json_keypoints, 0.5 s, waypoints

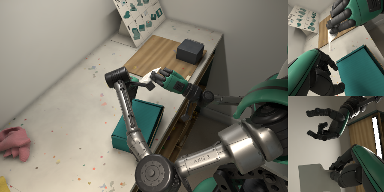R 501 22 219, 98 -18 -11, 21 72 66, 0, tips 15 40 124, 24 50 126, 6 51 125, -10 42 58, -22 41 52. L 505 154 180, 0 0 -100, -41 91 0, 20, tips 15 -22 124, 15 -71 125, 6 -44 74, -10 -41 66, -21 -39 60. Base. Camera 32 703 906, 43 -57 -70, -78 -62 2
{"right": {"points": [383.9, 43.0, 232.0, 499.2, 14.4, 212.0, 503.3, 28.8, 225.2], "thumb": [15.0, 40.3, 123.8], "index": [23.8, 49.8, 125.6], "middle": [5.9, 50.9, 124.8], "ring": [-9.9, 42.1, 57.7], "little": [-21.9, 41.0, 52.5]}, "left": {"points": [505.0, 154.3, 300.2, 497.1, 172.6, 180.2, 513.4, 136.1, 180.2], "thumb": [15.1, -22.2, 124.4], "index": [15.0, -70.6, 125.0], "middle": [6.5, -43.6, 74.3], "ring": [-9.6, -40.6, 65.8], "little": [-20.9, -38.8, 59.8]}, "base": [0.0, 0.0, 0.000]}

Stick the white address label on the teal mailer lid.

{"right": {"points": [384.1, 43.3, 231.9, 499.4, 14.7, 211.8, 503.5, 29.2, 225.2], "thumb": [15.2, 47.0, 121.4], "index": [22.9, 46.7, 124.6], "middle": [5.7, 48.3, 123.5], "ring": [-10.0, 42.5, 58.1], "little": [-21.1, 41.2, 53.1]}, "left": {"points": [505.2, 154.5, 300.0, 497.3, 172.8, 180.0, 513.5, 136.3, 180.0], "thumb": [15.2, -22.2, 124.4], "index": [14.8, -70.8, 125.0], "middle": [6.4, -43.6, 74.4], "ring": [-9.7, -40.6, 65.8], "little": [-20.6, -38.7, 59.9]}, "base": [-28.9, 97.8, -0.038]}
